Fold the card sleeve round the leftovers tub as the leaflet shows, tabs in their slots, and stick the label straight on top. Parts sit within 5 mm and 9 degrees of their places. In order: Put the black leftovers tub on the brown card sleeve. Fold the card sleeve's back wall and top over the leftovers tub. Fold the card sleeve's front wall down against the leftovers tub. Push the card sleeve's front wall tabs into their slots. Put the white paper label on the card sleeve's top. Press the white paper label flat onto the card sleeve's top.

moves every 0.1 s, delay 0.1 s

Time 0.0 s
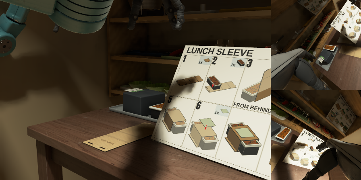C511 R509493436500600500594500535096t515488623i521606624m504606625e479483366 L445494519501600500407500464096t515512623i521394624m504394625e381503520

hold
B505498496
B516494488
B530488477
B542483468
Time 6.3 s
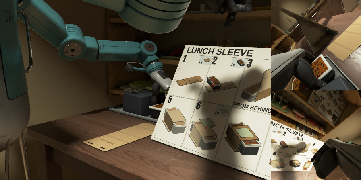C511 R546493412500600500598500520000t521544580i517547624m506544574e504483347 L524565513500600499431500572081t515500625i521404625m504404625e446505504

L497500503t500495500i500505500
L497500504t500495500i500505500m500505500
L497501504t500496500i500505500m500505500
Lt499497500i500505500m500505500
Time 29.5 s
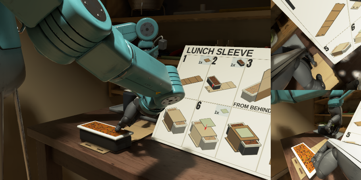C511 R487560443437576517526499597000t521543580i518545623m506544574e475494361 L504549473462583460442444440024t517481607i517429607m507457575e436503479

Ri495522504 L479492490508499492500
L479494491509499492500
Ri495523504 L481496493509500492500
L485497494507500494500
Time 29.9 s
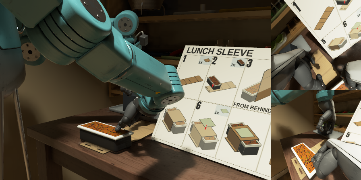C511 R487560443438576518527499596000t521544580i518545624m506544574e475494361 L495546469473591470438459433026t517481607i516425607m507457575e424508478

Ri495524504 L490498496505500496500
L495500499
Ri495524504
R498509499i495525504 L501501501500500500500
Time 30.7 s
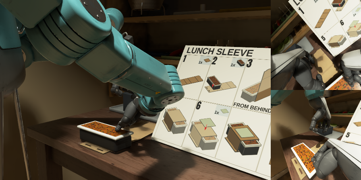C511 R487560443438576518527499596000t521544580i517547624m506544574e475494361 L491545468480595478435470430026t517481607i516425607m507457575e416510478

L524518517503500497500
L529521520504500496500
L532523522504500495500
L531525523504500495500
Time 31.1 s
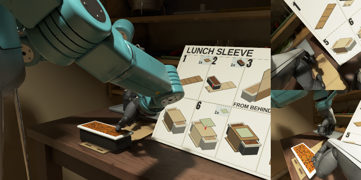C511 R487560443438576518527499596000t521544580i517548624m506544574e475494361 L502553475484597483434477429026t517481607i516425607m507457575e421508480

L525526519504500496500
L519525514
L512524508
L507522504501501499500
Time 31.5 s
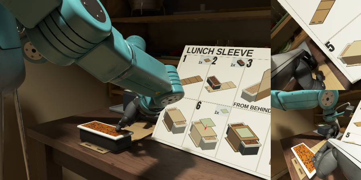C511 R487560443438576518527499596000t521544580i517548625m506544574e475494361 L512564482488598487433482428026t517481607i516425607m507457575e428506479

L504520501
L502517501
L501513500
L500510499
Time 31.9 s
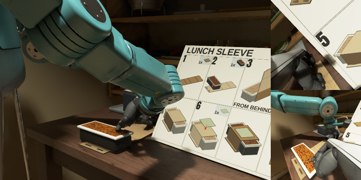C511 R487560443438576518527499596000t521544580i517548625m506544574e475494361 L513572483488599488432483428026t517481607i516425607m507457575e431506477

L498506498
L496503496
L495501495
L494500495t499500500
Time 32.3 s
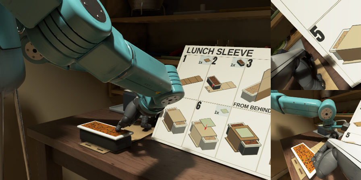C511 R487560443438576518527499596000t521544580i517548625m506544574e475494361 L512573481489599488432483428026t517481606i516424607m507457575e430506477

L495497496499500501500
L496495496498500501500i500502500
L496493495498500502500m499500499
Ri495523504 L495491495498500502500
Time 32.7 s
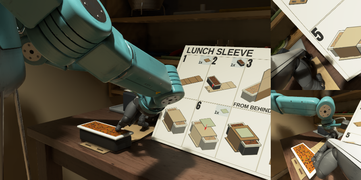C511 R487560444438576518527499596000t521544580i517548625m506544574e475494361 L510571480488598487432482429027t516481607i516423608m507456575e428507477

L496490495497500502500i500504499
L496489495496500503500
L495488495496500504500i501505499
R498510498i495521504 L494487495496500505500i501506498
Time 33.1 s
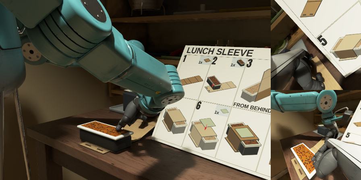C511 R487560444438576518527499596000t521544580i517549625m506544574e475494361 L508566478485597483433477429027t516481607i516422609m506456575e427507477

L493487495495500505500i501507498e501498506
L492486495494500505500i501508497
Ri496520504 L491485494494500506500m501500500
L490485494494500506500i501509496
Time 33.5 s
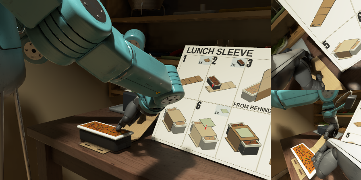C511 R487560444438576518527499596000t521544580i517549625m506544574e475494361 L506558477479595477435469431027t516481607i516421609m506457573e428506479

Ri496519503 L489485494493500506500i501510496
L487486494494500506500i501510496m500499502
L486487493496500504500i501510496
L484488492i500508496
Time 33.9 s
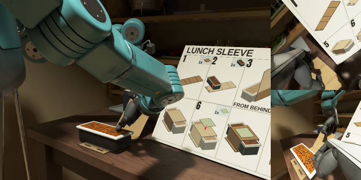C511 R487560444438576518527499596000t521544580i517550624m506544574e475494361 L501551474472591470437459434025t516481607i517425608m507457573e428506480

Ri496515504 L483489491500500500500m500498503
Ri497513504 L482491491503500498500i500502499
Ri497511503 L482493491506500495500i499500500m499499502
Ri497510503 L483495490507500494500i499499501
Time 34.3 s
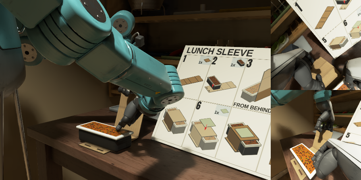C511 R487560444438576518527499596000t521544580i517550624m506544574e475494361 L494546470475593472436463433023t516481607i517431605m507456575e423508480

Ri498509503 L490498493505500496500i499498501
Ri498507502 L497500498i499497502
Ri498506502 Li499497502m500500499
Ri498505501 Li499497501
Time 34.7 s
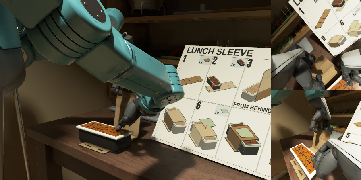C511 R488560444438576518527499596000t521544580i517549624m506544574e475494361 L490545468480595478435470430025t516481607i517428606m506456576e416509480

Ri499505501 Li499497501
Ri499504501 Lm501501499
Ri499502501
Ri499500501
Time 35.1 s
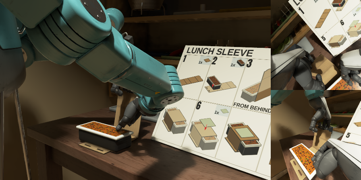C511 R487560444438576518527499596000t521544580i517548623m506544574e475494361 L491545468479595478435470431026t516481607i516424608m506456574e416509480

Ri500499500
Ri500498500 L500502500501499499500t501496500
Ri499501500 L500505500505498495500t501495500
Ri500497499 L500507500507498493500
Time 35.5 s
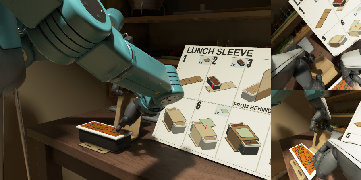C511 R488560445438576519527499596000t521544580i518546623m506544574e475494361 L491546468481596479435472429025t516480607i516424608m507457574e416509480

Ri500498499 L499507500507498494500
Ri500498500 L499506501506498495500
Ri500498499 L500504500
Ri500497499 Lt500503500i501502499
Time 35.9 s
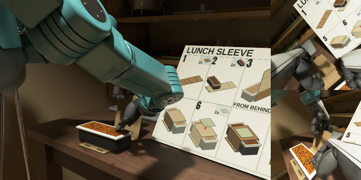C511 R487560444438576518527499596000t521544580i518543623m506544574e475494361 L491548469490599488435485426021t517476607i516424608m507457574e412510479

Ri500497498 Lt500501499i501505498m500500498
Ri500498499 Lt500498499i501507498m500500497
Lt500496498i501507498m500500497
Lt500494499i501507499m500500497
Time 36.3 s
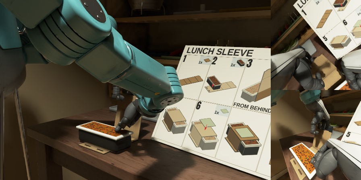C511 R487561444438576518527499596000t521544580i519538620m506544574e474494361 L491548469490599488435485426019t517476606i517427607m507457571e412510479

Li501506499m500500497
Ri499502501 Lt501496500i501505499m500500497
Ri499503502 Lt501497500i501505499m500500497
L500501500t501497499i501505499m500500497
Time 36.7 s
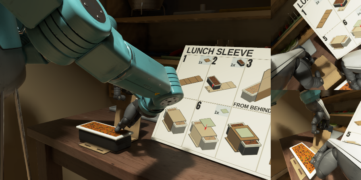C511 R487561444438577518527500596000t521544580i519537619m506544574e474494361 L491548469490599488435485426011t517471605i518433606m507457567e412510479

Ri499504502 Lt500497499m500500497
Ri499503501 Lt500496499i500504499m500499498
Lt500496500i500504500
Ri499505502 Li500504500m500499499
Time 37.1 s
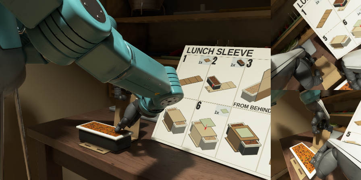C511 R487561444438577518527500596000t521544580i519537620m506544574e474494361 L491548469490599488435485426005t518467604i518438605m507456564e412510479

Ri499506503 Lt501497500i501504500m500499499
Lt501496499i501504499
Li500504500
Ri499506503 Lt500497499
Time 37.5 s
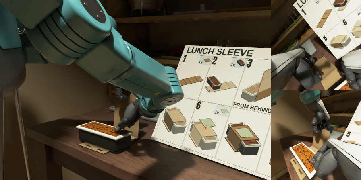C511 R487561444438576518527500596000t521544580i519538620m506544574e474494361 L491548469490599488435485426000t518463604i519442605m507455563e412510479

Ri498507503 Lt500497500i500503500
Lt500497500i501503500
Lt500497499i501504499
L499495499t500496499
L498485498i500505499
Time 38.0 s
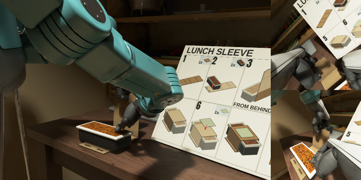C511 R487561444438576518527500596000t521544580i519538620m506544574e474494361 L491548469490599488435485426000t518460604i519444606m507455563e412510479

L494480493502500499500i500505498
L489480487505500496500t500496498
L484484482506500494500t500495498i501506497
L481488479506500494500e486502495
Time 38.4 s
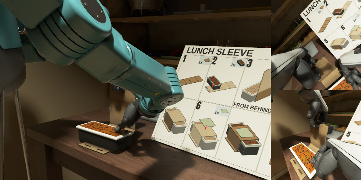C511 R487561444438576518527500596000t521544580i519538620m506544574e474494361 L487540465495600493434491425000t518460605i519445607m507455563e411511478

L480494477505500496500t500494497e487502494
L480499477503500498500e488503491
L481502477e488503489
L482505477499500501500i501507496e489503488
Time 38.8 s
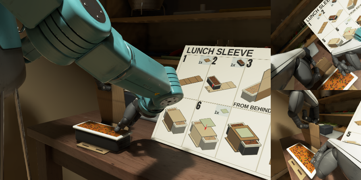C511 R487561444438576518527500596000t521544580i519538620m506544574e474494361 L479538455500600499434500425000t518460606i519445607m507455563e404512475

L482506478e487503485
L483506479499500502500e486502484
Ri499506503 L488504485e490501489
hold
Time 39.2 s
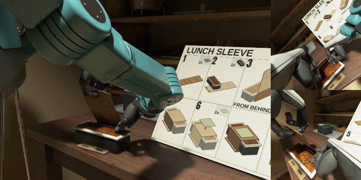C511 R487561444438576518527500596000t521544580i519539620m506544574e474494361 L471541446499600498434498425000t518462607i519444607m507455563e399513469

Ri499505503 L499500498
Lt501491494
Li501506497
L498500497496499503500t500496498i500503499
L495500493491498506500t499500500i500501500
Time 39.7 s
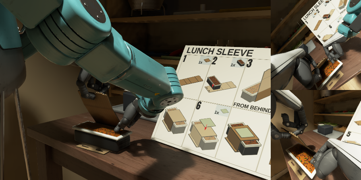C511 R487561444438576518527500596000t521544580i519538620m506544574e474494361 L470541446499600498435498424000t518462607i519444607m507455563e398513468

Ri498507503 L492499490489496508500t500501500i500499500
L491499489488495510500t500501499
Ri498508503 L491502488487496510500t500501498i500499499
Ri498509504 L491506488488496509500t500502499i500498499
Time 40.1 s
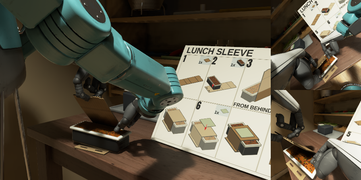C511 R487561444438576518527500596000t521544580i519538620m506544574e474494361 L467541441488598484440480422002t518465609i518441608m507455563e398514463

R500502496500497500500i498509504 L491512488490497508500t500509499i499491500m500501505
R502497493500493500500e508492504 L492517489492499506500t499513500i498484499m500502507
R504494492499490500500i498508503e510487506 L494521490495500504500t498514500i497479499m500501508
R504491492499490500500e511487507 L495522492497500502500t499510499i498482498m499500506
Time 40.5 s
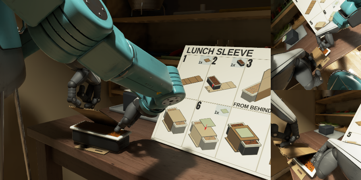C511 R487560442437576515522500597000t521544580i518543622m506544574e476493362 L463545435478592468447461425011t518471607i518434607m507456567e396514458

R502486495500492500500i499502501e511489500 L496522494i498488499m499500505
R499483496500495500500i500501501e512492489 L496520496
R493486500500497500500e508497486 L497514497t499501500i499498501m500500502
R487492505e503501490 L499507499i500501501
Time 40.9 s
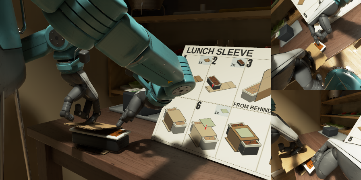C511 R488555440436577507511500599000t521544580i517549625m506544574e481488361 L461554432476591466447458426030t517481606i515416605m506457573e393513457

R485499507e497503497 Li500503501
R487506506e494504503 Li500504501
R491511505e493503508 L500494500i500505502
R497513502e495502510 L500485501i500505502
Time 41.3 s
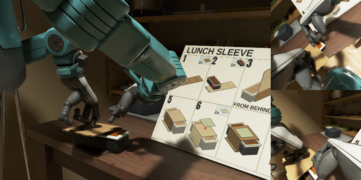C511 R483554442436577506510500600000t521544580i517548625m506544574e480489360 L460556432476591466447458426029t516482606i516418606m506457574e392513457

R500509501e497500507 L504482506504500497500i500504501
Re499500503 L509486513509500494500i500503500
L512493518512500492500
L513498520513500491500
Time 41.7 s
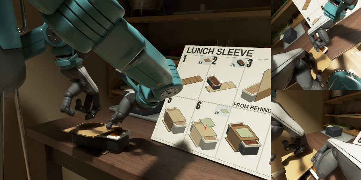C511 R482557443436577506510500600000t521544580i518547624m506544574e479489363 L462550435481594472446466423027t516482606i516424608m506457574e394513459

L513501520513500491500
Ri499501500 L512501520513500491500
R500501499 L511502520513500492500
L512502519512500492500
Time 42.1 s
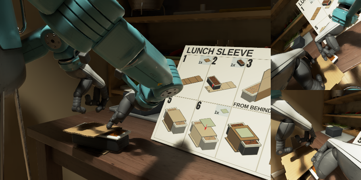C511 R482557443436577506510500600000t521544580i517547624m506544574e479489363 L468550445494599491443489419026t516482606i516424608m506457574e394513463

Ri499502501 L509501513508500494500
L504501505504500497500
Ri499503501 L500500501501500499500e501499504
hold
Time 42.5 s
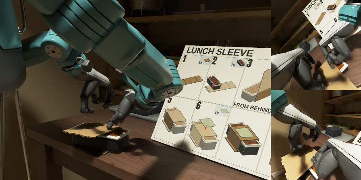C511 R482558442436577506510500600000t521544580i517547624m506544574e479490362 L472551451502600503442504418026t516482606i516424608m506457574e395513466

L500500500
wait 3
L499500500
hold
Ri499502501
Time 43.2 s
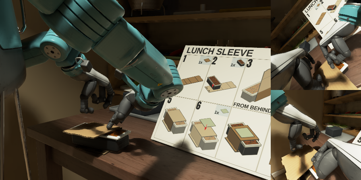C511 R482558442436577506510500600000t521544580i517548624m506544574e479489362 L472550451503600503442504418026t516482606i516424608m506457574e395513467

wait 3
Lt501502505i500497506m500500505
Ri499503501 Lt502510513i501487514m499497522
Lt499520517i503476516m498474544
Lt500527512i503477510m498450544
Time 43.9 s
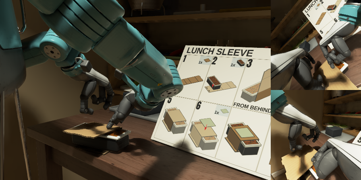C511 R482558442436577506510500600000t521544580i517547624m506544574e479489362 L472550451502600503442504418031t517484612i516420615m506457581e395513467

Lt501521504i505487503m499441528
Lt500511499i503494499m500465509
Lt499505499m500480500
Lm500492500
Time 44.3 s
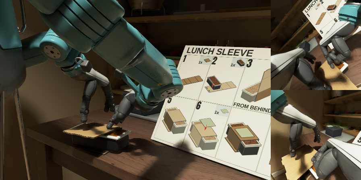C511 R482558442436577506510500600000t521544580i517548625m506544574e479489362 L472550451502600503442504418096t517510623i521397625m504401626e395513467

Lt499501500m500494500
hold
hold
R498500500500498500500 L498505499498495501500t500496501i500504502m500504500
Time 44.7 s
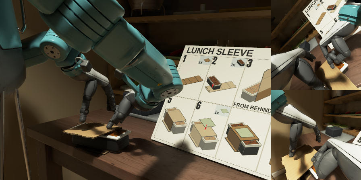C511 R482558442436577506510500600000t521544580i517548625m506544574e479489362 L472550451503600503442504418096t516512623i521395624m504394625e395513467

R496499500500496500500 L496509498495492503500i500507502m500502500
R497499500500496500500 L496513497495494504500t500482504i500515504m500508501
L498515497496498503500t499498500i500501500m500503500
R500503499i499500500 L498515497
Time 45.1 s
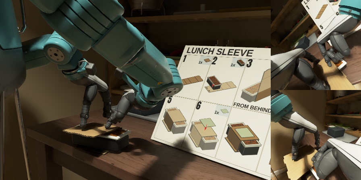C511 R481557442436577503505500600000t521544580i517550625m506544574e479489364 L471555449498600497449497414086t516503625i521404627m504399626e395513464

R500505499i500499500 L498514496
R499506498 L498511496500500499500t500504499
R499506498 L498508497501500499500
R499505498i500499500 L498505497502500499500
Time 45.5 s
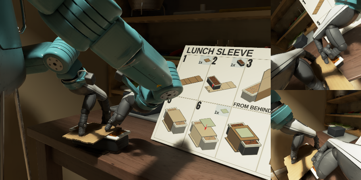C511 R481559442436577503505500600000t521544580i517549625m506544574e478489365 L470560448498600496449496414093t515507624i521399625m504399625e394513463

R499506497 L499505498503500498500
L500506500506500496500t501501500
L501507501510500495500
L501507502510500495500
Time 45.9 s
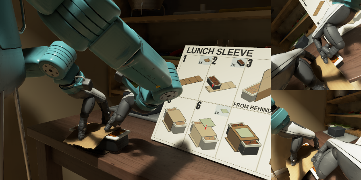C511 R481559442436576504505499600000t521544580i517547624m506544574e478489366 L470561448503600503449504414095t514508624i521398625m504399625e393513463

Ri499502501 L502507503508500495500
L501507503506500497500t502498501
L501506503505500498500t502497501
L501504502t502495502
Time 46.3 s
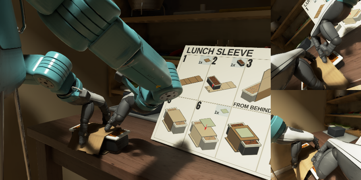C511 R481559442436576504505499600000t521544580i517547624m506544574e478489366 L471564449508599512450515415096t515512623i521398625m504399625e393513462

Lt502493502
Ri500501500
Lt501493502
Ri499502501 Lt501493502
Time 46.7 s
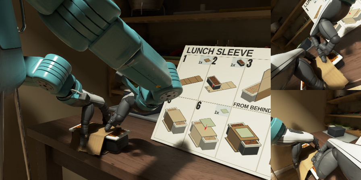C511 R481559442436576504505499600000t521544580i517547624m506544574e478489366 L471564449508599513450516415096t515510624i521398625m504399625e394513461

Ri499504501 Lt501493502
Lt501492502
Ri499503501
Ri499505502
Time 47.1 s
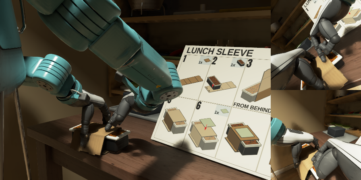C511 R481559442436576504505499600000t521544580i517549624m506544574e478489366 L471564449508599514449516415094t515508624i521398625m504399625e393513461

Ri499500500
Ri499502500
Ri499500500 Lt500498501i500504500m500503500
R499505497i500499500 L500500501t500501500i500506500m500505500
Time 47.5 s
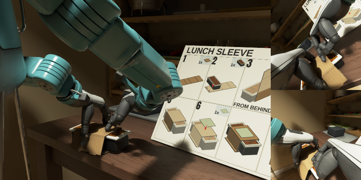C511 R481559442436577504505499600000t521544580i517549624m506544574e478489366 L471564449508599514450516415093t515507625i521399625m504399625e393513461

L499500500
Li500504500m500505500
L499501499t500491502i500504501m500501500
Lt500489502i500504501
